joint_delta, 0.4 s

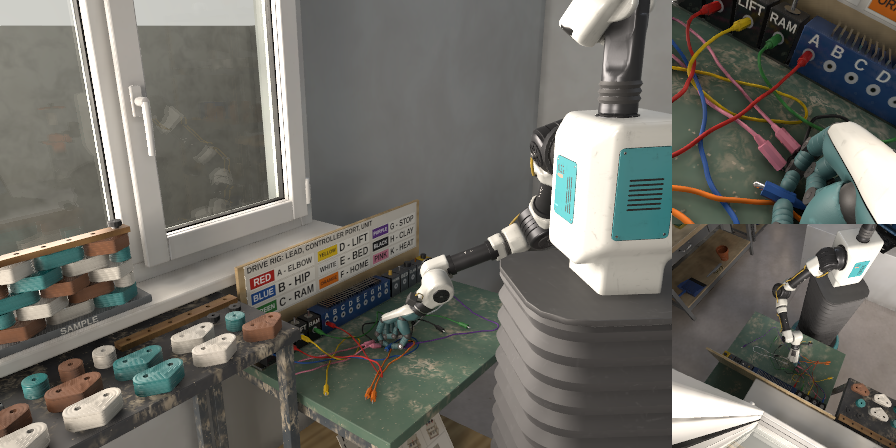R joints -18 41 88 -158 31 -126, 353 -377 -1, 17 22 -96, 80 -60 0, 0, tips 17 36 106, 19 57 108, 6 43 64, -10 42 57, -22 40 52. Torso joints 385. Base. Camera 469 944 783, 1 -95 -30, -100 0 -4

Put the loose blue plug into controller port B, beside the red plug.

R496537546509564604500t504523484i505478485m500501499r500500500l500501499 B500500500
